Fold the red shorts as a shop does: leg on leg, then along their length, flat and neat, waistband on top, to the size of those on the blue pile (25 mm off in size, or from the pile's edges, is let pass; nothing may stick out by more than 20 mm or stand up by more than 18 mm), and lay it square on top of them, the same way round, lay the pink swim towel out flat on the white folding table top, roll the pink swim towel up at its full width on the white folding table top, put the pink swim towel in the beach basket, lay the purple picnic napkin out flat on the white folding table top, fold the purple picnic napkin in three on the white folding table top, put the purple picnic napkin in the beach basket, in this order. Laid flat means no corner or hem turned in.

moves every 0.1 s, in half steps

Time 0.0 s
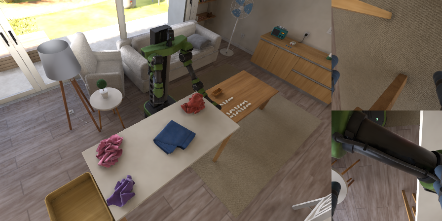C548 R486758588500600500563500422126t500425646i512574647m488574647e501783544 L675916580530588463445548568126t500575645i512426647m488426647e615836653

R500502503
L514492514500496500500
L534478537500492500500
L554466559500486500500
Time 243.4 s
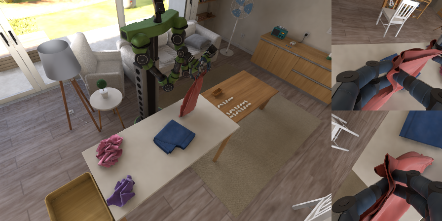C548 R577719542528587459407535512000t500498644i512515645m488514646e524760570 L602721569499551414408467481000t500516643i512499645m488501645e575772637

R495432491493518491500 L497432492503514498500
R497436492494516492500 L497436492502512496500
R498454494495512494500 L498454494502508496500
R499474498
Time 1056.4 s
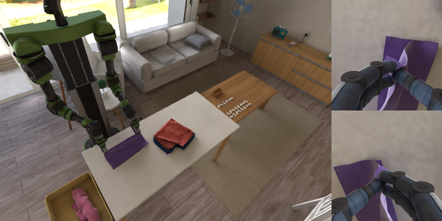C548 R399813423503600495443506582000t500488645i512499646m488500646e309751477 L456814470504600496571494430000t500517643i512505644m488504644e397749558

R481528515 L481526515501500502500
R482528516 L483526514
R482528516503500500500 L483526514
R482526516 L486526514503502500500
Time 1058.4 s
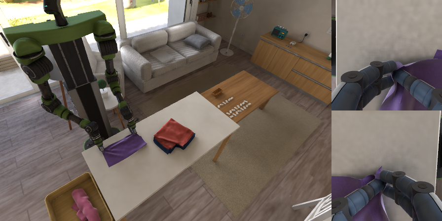C548 R386832436499600502441498581000t500488645i512499646m488500646e300749480 L445832481499600501568501427000t500517643i512504644m488505644e395748565

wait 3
R500502497
hold
hold
R502494493502500503500 L502492496502500503500
R505484491505500503500 L503484495505500506500
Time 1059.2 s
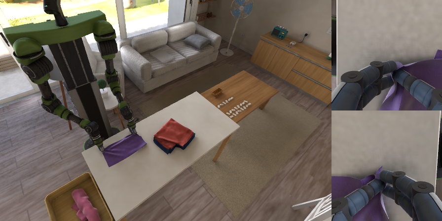C548 R386831436498600502441497581000t500488645i512499646m488500646e300749480 L445831481499600502568502427000t500517643i512504644m488505644e395748565

R507478489509500505500 L504476492508500507500
R505476491509500505500 L504474492508500507500
R507474489509500505500 L504474492508500507500
R507474489508500507500 L505474493509500508500
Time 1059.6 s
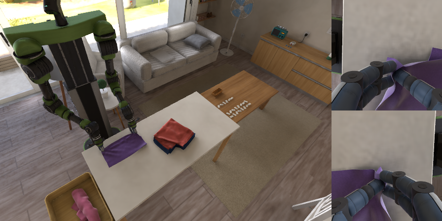C548 R387827435496600507441492581000t500488645i512499646m488500646e303749479 L446827480495600506568508427000t500517643i512504644m488505644e395748563

R507474489509500508500 L507474492509500508500
R505478491509500508500 L505476493509500508500
R502492496513500510500 L502488499513500510500
R497506502516500510500 L494500505514500512500
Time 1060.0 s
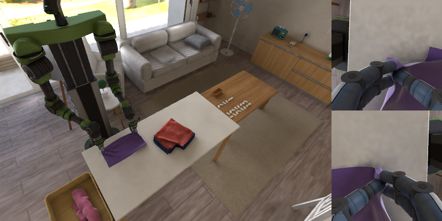C548 R388824434492599512442486580000t500488645i512499646m488500646e306750478 L446824480491599510568514428000t500517643i512504644m488505644e397749559

R495512504 L492506506511500511500
hold
R497504500
R497502500501500502500
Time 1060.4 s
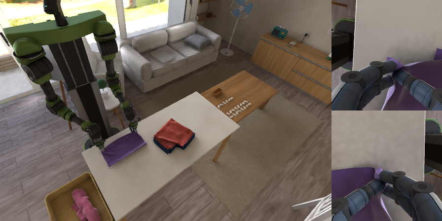C548 R387825435488598517442479579000t500488645i512499646m488500646e309751478 L445824481486598515567521428000t500517643i512504644m488505644e398750557

hold
hold
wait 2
R501506494 L502506496499500498500
R502510493499500498500 L503512495
